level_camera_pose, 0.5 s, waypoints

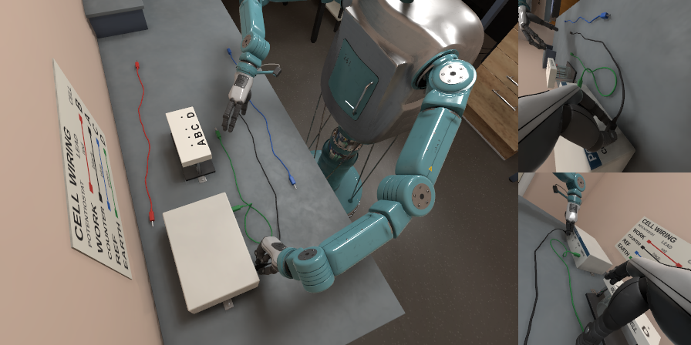R -29 707 598, -13 94 -32, -36 -34 -87, 96, tips 15 -12 123, 21 106 124, 4 106 125. L 49 784 166, -38 88 -28, 31 -16 -94, 4, tips 15 -34 124, 16 -60 126, 6 -45 63. Base. Camera 1711, 5 87 50, 100 -6 0
R493677399487594468464466413096t500500500i500500500m500500500 L512696292462588472531484406004t500500500i500500500m500500500 B500500500

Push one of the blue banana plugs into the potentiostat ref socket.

L512696292462588472531484406013t500507501i499494499m500501508
